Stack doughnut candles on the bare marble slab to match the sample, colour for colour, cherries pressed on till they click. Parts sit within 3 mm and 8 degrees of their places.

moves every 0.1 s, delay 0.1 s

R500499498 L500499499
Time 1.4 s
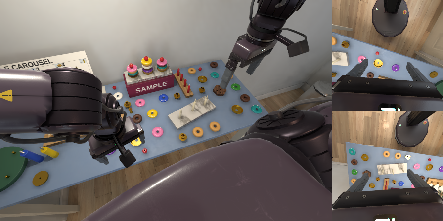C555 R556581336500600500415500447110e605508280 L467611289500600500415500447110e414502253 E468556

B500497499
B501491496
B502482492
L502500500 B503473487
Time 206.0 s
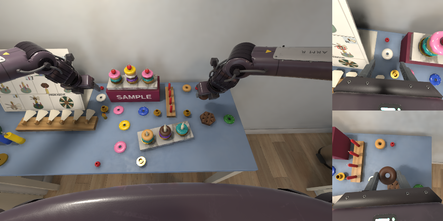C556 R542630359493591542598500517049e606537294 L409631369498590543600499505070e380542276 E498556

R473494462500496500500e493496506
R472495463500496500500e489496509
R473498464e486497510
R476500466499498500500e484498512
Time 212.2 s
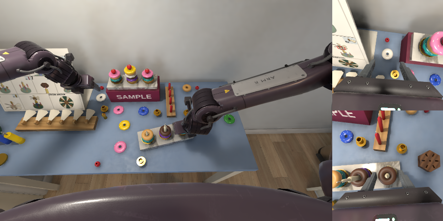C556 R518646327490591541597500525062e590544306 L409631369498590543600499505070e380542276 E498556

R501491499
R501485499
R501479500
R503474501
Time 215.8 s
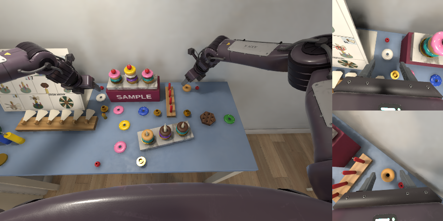C556 R530644397471591530572500570068e578548311 L409632370498591542600499505070e380542276 E498556

L501503501500501500500
L501503502
L501504502500501501500
L501505502
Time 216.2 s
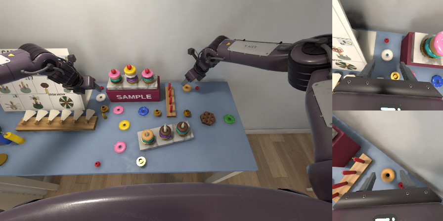C556 R530644397471591530572500570068e578548311 L409634371499591542600499504070e381543277 E498556

L500504502500501500500
L500503501
L501504501500501500500
L501504501
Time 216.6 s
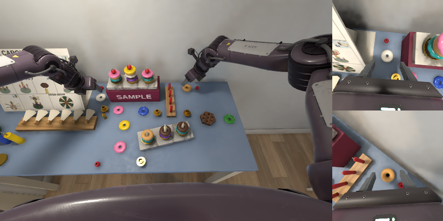C556 R530644396471591530572500570068e578548311 L409636372499591542600500502070e382544278 E498556

L500504501500501500500
L500504502
L501504502501501500500
L501503502
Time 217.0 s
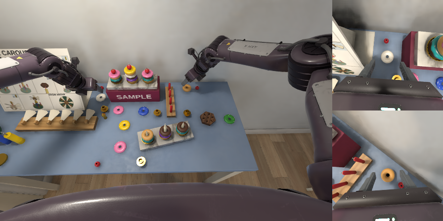C556 R530644397471591530572500570068e578548311 L409639373500591542600500501070e382545280 E498556

L500503502
L501503502
L501504501
L501504501
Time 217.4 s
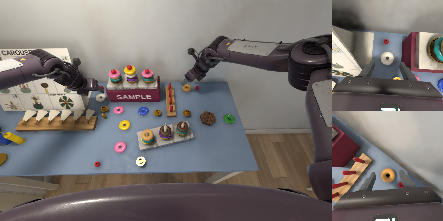C556 R530644397471591530572500570068e578548311 L409641375500590543600500501070e383546281 E498556

L501503502
L501503502
L500504502
L500504501
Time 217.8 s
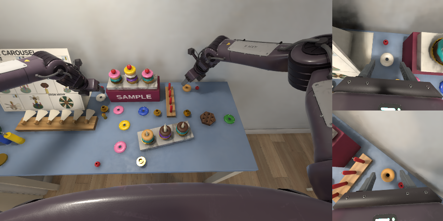C556 R530644396471591530572500570068e578548311 L409643376500590543600500501070e384547282 E498556

L500504502
L500503502
L501503501
L501504501
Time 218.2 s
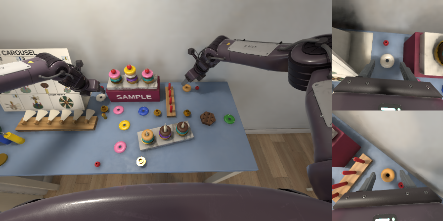C556 R530644396471591530572500570068e578548311 L408645377500590543600500501070e385548283 E498556

L501504501
L501504501
L501503502
L501503502
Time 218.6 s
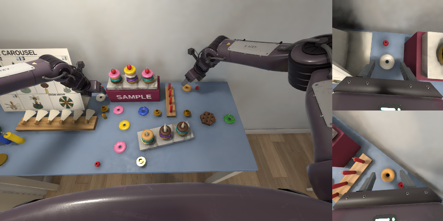C556 R530644396471591530572500570068e578548311 L409647378500590543600500501070e386549285 E498556

L501503502
L501504502
L501504502
L500503501
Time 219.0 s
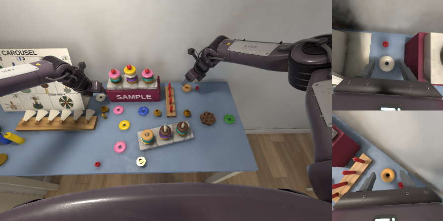C556 R530644396471591530572500570068e578548311 L409649380500590543600500501070e387550286 E498556

L500503501
L501503501
L501502501
hold
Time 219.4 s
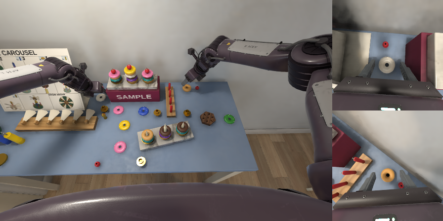C556 R530644396471591530572500570068e578548311 L409651381500590543600500501070e389551287 E498556

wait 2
L500500499
L500501499
L501503498
L501504498500500501500
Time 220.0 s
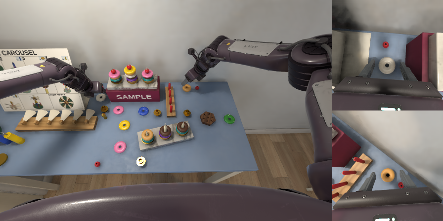C556 R530644396471591530572500570068e578548311 L408652381500590543600500501070e389552288 E498556

L500504499
L500504499e507501508
L501504499
L501503499500500500500
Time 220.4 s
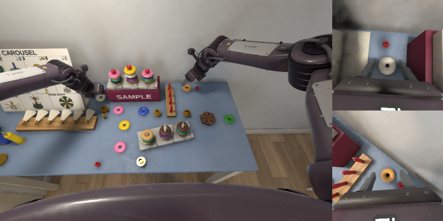C556 R530644396471591530572500570068e578548311 L408654381499591542600500501070e390552289 E498556

L500505498
L501505499
L501504499
L500502499
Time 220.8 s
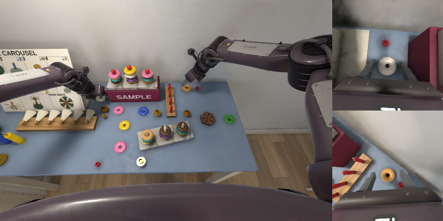C556 R530644396471591530572500570068e578549311 L408657381499591542600500501070e391553290 E498556

L500501499
L501501499
L501501498
L501501498
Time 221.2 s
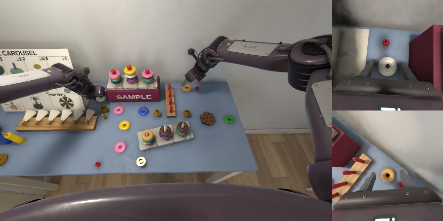C556 R530644396471591530572500570068e578549311 L408658381499591542600500501070e391554290 E498556

L501499499
hold
hold
hold
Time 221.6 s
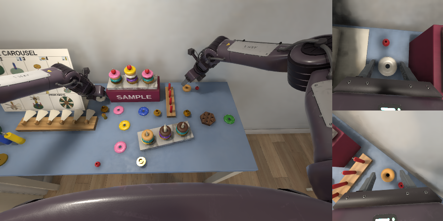C556 R530644396471591530572500570068e578549311 L408658381499591542600500501070e391554290 E498556

hold
hold
L501499498500500500497
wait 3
L500499499500500500497
hold
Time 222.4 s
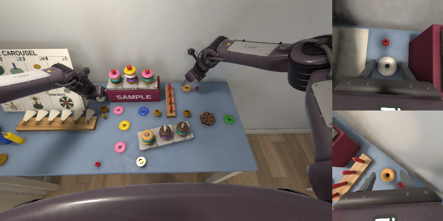C556 R530644396471591530572500570068e578549311 L408658381500591542600500501064e391554290 E498556

L500499499500500500497
hold
L501499499500500501497
hold
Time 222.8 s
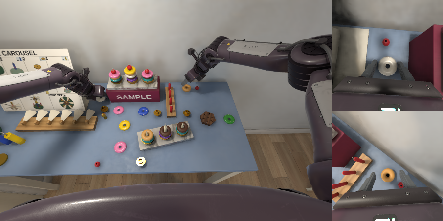C556 R530644396471591530572500570068e578548311 L408658381500591542600500501058e391554290 E498556

L501499499500500500497
hold
L500499499500500500497
hold
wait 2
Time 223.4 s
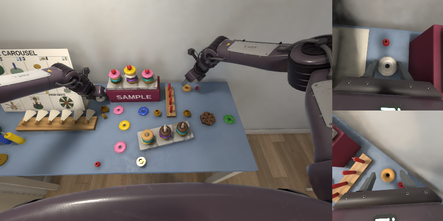C556 R530644396471591530572500570068e578549311 L408658381499591542600500501056e391554290 E498556

L501498498
L501496498
L501493499
L501491499
L500489499
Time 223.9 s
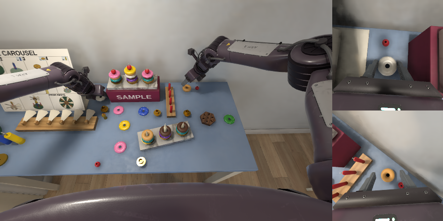C556 R530644396471591530572500570068e578549311 L408656381499591542600500500056e391553289 E498556

L500488499
L501486497
L501484494
L501483491
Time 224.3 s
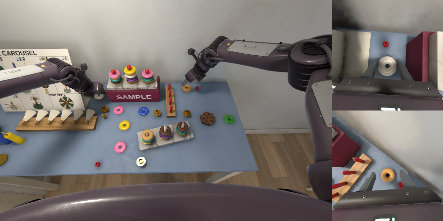C556 R530644396471591530572500570068e578548311 L408651380499591542600500501056e389551288 E498556

L501482487
L501482484
L501481482
L502480480
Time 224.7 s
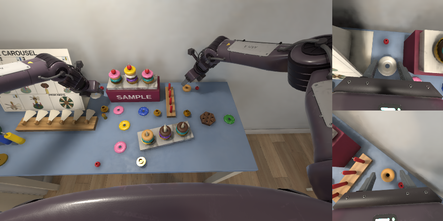C556 R530644396471591530572500570068e578548311 L408644375499591542600501501056e385547283 E498556

L503478478
L507478477
L512478477
L521482478
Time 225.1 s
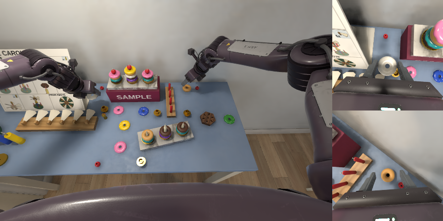C556 R530644397471591530572500570068e578549311 L411635365499591542600500501056e379544275 E498556

L530487479e502493502
L536491480500499500500e506493509
L539494481500497500500e509495514
L540494482500497500500e511495517
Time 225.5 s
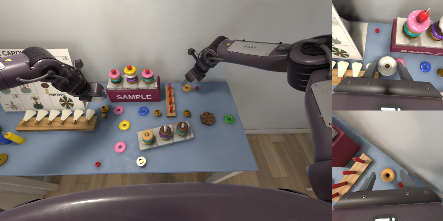C556 R530644397471591530572500570068e578549311 L424629357499591542600500502056e378541273 E498556

L539494482500496500500
L539494482500496500500
L540494482500496500500
L540494483500496500500
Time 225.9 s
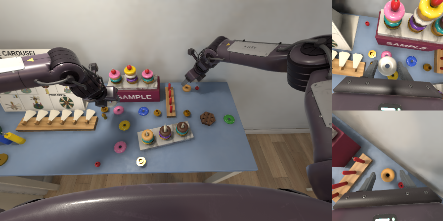C556 R530644397471591530572500570068e578549311 L441627349496590542600500508056e383539280 E498556

L540494483500495500500e528492528
L539493483500495500500e531491528
L538492483500495500500e533491526
L538494482500496500500e538485524
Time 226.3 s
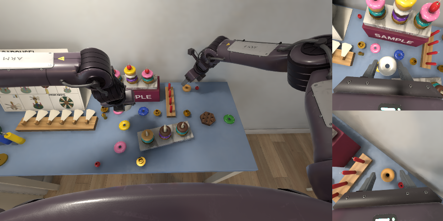C556 R529644397471591530572500570068e578549311 L458625342493590542599500515056e394536291 E498556

L537495483500496500500e543477521
L534495484500496500500e543477517
L532496484500497500500e541481513
L529499484499497500500e539484509
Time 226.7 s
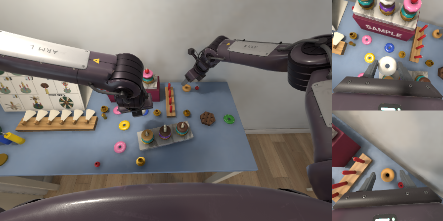C556 R529644397471591530572500570068e578548311 L473622335491590542598500521056e412527300 E498556

L526500485e537486506
L524500486500499499500e534487504
L522501487500499499500e530493504
L520502488500499500500e524501504
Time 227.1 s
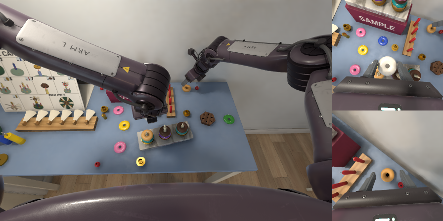C556 R529645397470591530572500570068e577549311 L485623329490590541597500523056e429521303 E498556

L518502490e521504503
L516502491e521498500
L514502491e522493498
L512502491e518496499
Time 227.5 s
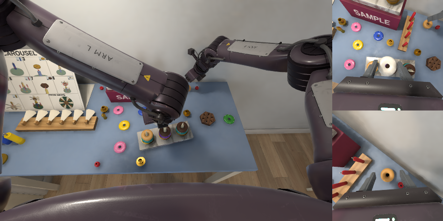C556 R529644397471591530572500570068e577549311 L492624325490591541597500524056e439519304 E498556

L510502493e512501500
L507502494
L505501496
L503500497
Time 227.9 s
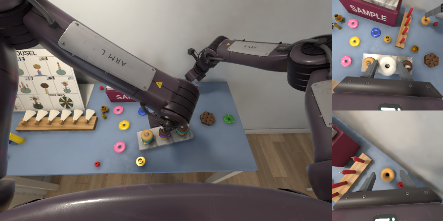C556 R529644397470591530572500570068e577549311 L497625322490591541597500524056e446518304 E498556

L502500497
hold
hold
hold
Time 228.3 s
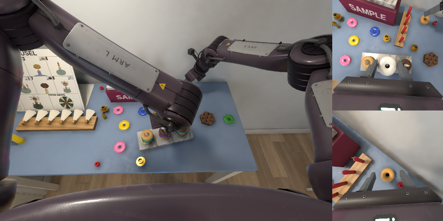C556 R529644397470591530572500570068e577549311 L498625322490591541597500524056e447519304 E498556

hold
hold
L497499499
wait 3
L500502499
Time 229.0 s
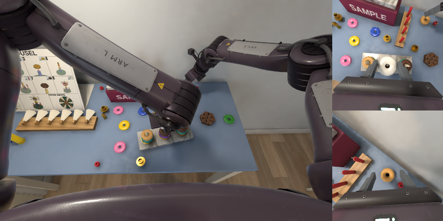C556 R529644397471591530572500570068e577549311 L497625322490591541597500524056e447518304 E498556

L500504500
L500507500
L501510499
L500513499
